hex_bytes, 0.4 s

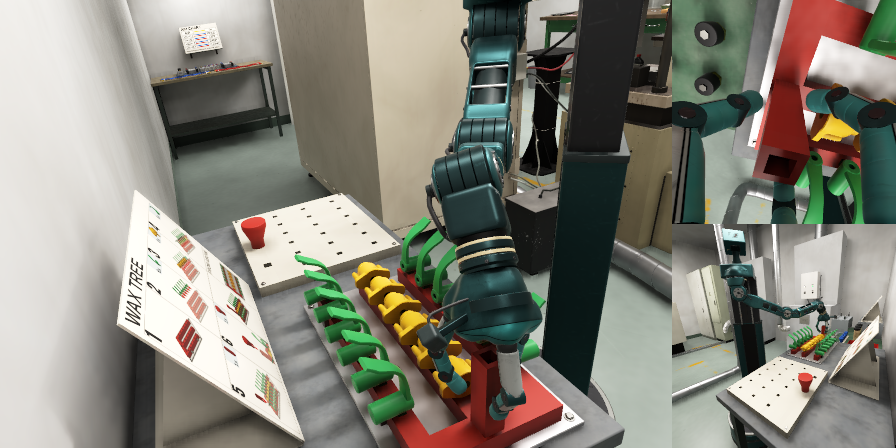R 123 420 379, -3 100 -5, -12 5 99, 43, tips 0 -29 152, 26 15 153, -26 15 152. Base. Camera 1369, -6 44 90, 99 13 0

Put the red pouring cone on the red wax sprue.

8007F37648008008009DB8007978018498207F47BB825801800800800
